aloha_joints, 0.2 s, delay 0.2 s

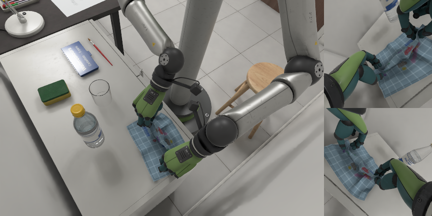R joints 58 -15 -86 61 20 -73 75, 534 234 41, 3 1 -100, 99 14 3, 0, tips 16 44 122, 23 56 125, 6 56 124, -10 43 56, -22 42 51. L joints 23 48 -23 85 58 -57 -11, 573 384 23, -3 2 -100, -94 35 4, 20, tips 15 -31 124, 24 -66 125, 7 -66 125, -10 -40 61, -21 -41 55. Camera 749 451 684, -38 -31 -87, -71 70 6
[0.395, 0.838, -0.406, 1.475, 1.005, -0.994, -0.192, 0.21, 0.015, -0.031, 0.124, 0.024, -0.066, 0.125, 0.007, -0.066, 0.125, -0.010, -0.040, 0.061, -0.021, -0.041, 0.055, 1.018, -0.269, -1.502, 1.063, 0.345, -1.275, 1.316, 0.00, 0.016, 0.044, 0.122, 0.023, 0.056, 0.125, 0.006, 0.056, 0.124, -0.010, 0.043, 0.056, -0.022, 0.042, 0.051]

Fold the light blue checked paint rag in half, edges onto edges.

[0.412, 0.832, -0.410, 1.466, 1.004, -1.003, -0.193, 0.33, 0.015, -0.024, 0.124, 0.023, -0.070, 0.126, 0.007, -0.070, 0.125, -0.010, -0.040, 0.066, -0.021, -0.040, 0.058, 1.018, -0.269, -1.502, 1.063, 0.345, -1.275, 1.316, 0.00, 0.017, 0.050, 0.120, 0.022, 0.051, 0.123, 0.005, 0.053, 0.123, -0.010, 0.043, 0.057, -0.022, 0.042, 0.052]
